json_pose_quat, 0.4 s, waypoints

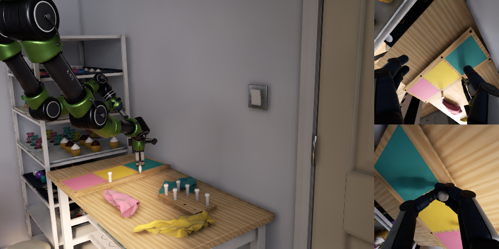R 611 164 841, 13 23 -97, -41 -87 -26, 0, tips 0 0 142, 12 5 144, -12 4 144. L 602 382 983, 0 0 -100, 70 -71 0, 109, tips 0 64 146, 12 -62 147, -12 -63 147. Base. Camera -204 -1303 1383, 59 78 -21, 80 -60 -3
{"right": {"position": [0.611, 0.164, 0.841], "rotation": [0.126, -0.967, 0.216, -0.037], "gripper": 0.000, "thumb": [0.000, 0.000, 0.142], "index": [0.012, 0.005, 0.144], "middle": [-0.012, 0.004, 0.144]}, "left": {"position": [0.602, 0.382, 0.983], "rotation": [0.000, 0.925, 0.381, 0.000], "gripper": 0.109, "thumb": [0.000, 0.064, 0.146], "index": [0.012, -0.062, 0.147], "middle": [-0.012, -0.063, 0.147]}, "base": [0.000, 0.000, 0.000]}

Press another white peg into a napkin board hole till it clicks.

{"right": {"position": [0.611, 0.164, 0.835], "thumb": [0.000, 0.009, 0.137], "index": [0.012, -0.003, 0.140], "middle": [-0.012, -0.003, 0.141]}, "left": {"position": [0.603, 0.381, 0.983], "rotation": [0.000, 0.924, 0.383, 0.000], "index": [0.012, -0.063, 0.147], "middle": [-0.012, -0.063, 0.146]}, "base": [0.000, 0.000, 0.001]}
